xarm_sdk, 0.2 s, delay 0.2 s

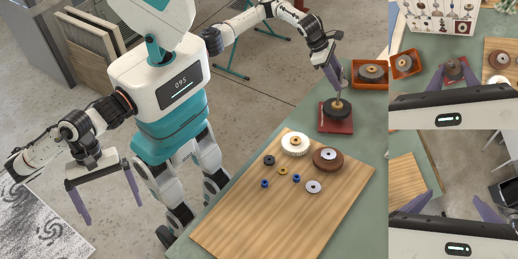R 367 -442 340, 31 -14 -94, -42 -91 0, 128. L 471 474 197, 47 18 -87, 35 -94 0, 50. Camera 982 -548 1166, -57 39 -72, 68 72 -15
right.set_servo_cartesian([367.3, -442.3, 339.7, -180.0, -20.0, -24.8])
right.set_gripper_position(850)
left.set_servo_cartesian([471.3, 474.1, 197.4, -179.7, -29.9, 20.2])
left.set_gripper_position(330)

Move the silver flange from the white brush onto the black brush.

right.set_servo_cartesian([367.4, -442.7, 339.8, -180.0, -20.0, -24.8])
left.set_servo_cartesian([471.2, 473.7, 170.8, -179.9, -30.0, 20.1])
left.set_gripper_position(286)
